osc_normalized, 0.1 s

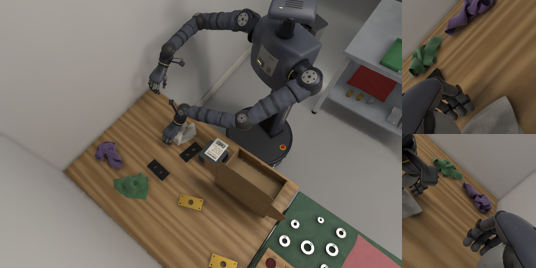R 592 -287 161, 16 7 -99, 89 42 17, 35, tips 15 22 124, 21 72 125, 4 72 125, -13 72 122, -28 74 109. L 669 -65 28, 0 0 -100, -100 -9 0, 41, tips 15 -19 124, 21 -74 126, 4 -75 125, -12 -75 121, -27 -77 109. Base. Camera 817 621 1386, -20 -40 -89, -85 52 -5

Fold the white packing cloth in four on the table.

[0.000, 0.011, -0.001, 0.000, 0.000, 0.000, 0.27, 0.000, 0.000, 0.000, 0.000, 0.000, 0.000, 0.000, 0.000, 0.000, 0.000, 0.000, 0.000, 0.000, 0.000, 0.000, 0.001, -0.002, 0.024, 0.000, 0.000, 0.000, 0.15, 0.000, 0.000, 0.000, 0.000, 0.000, 0.000, 0.000, 0.000, 0.000, 0.000, 0.000, 0.000, 0.000, 0.000, 0.000, 0.000, 0.000, 0.000]
